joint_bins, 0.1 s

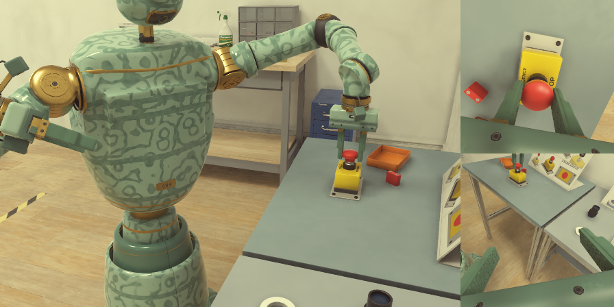R joints 44 58 6 114 -96 105 -87, 452 -266 1099, 24 85 -47, 94 -7 35, 110. L joints -35 120 41 106 -100 90 -47, 485 365 942, 0 0 -100, -83 -56 0, 38. Torso joints 238. Base. Camera 1137 -410 1345, -78 50 -38, 54 84 -2

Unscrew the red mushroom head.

128 128 128 128 128 128 128 255 128 128 128 128 128 128 169 60 128 128 128 128
